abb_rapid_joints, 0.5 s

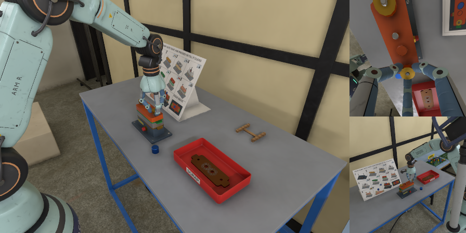R joints -26 24 96 -3 55 65, 460 219 128, 0 -1 -100, 80 -61 0, 23, tips 0 -19 147, 16 8 146, -18 10 147. Torso joints 307. Base. Camera 201 -495 568, 36 76 -53, 89 -45 -4
MoveAbsJ [-25.6,24.2,95.6,-3.2,55.3,64.6], vmax, fine, tool0;
g_MoveTo 22.7;
Set_thumb [0.0,-19.4,147.2];
Set_index [16.4,8.1,146.0];
Set_middle [-17.8,9.9,146.8];
Set_torso [307.2];
Set_base [0.0,0.0,0.0];

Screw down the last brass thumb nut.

MoveAbsJ [-25.5,24.2,95.8,-3.4,55.5,133.4], vmax, fine, tool0;
g_MoveTo 7.6;
Set_thumb [0.0,-6.9,141.8];
Set_index [-0.1,5.7,139.1];
Set_middle [-5.2,-2.8,138.9];
Set_base [0.0,-0.1,0.0];
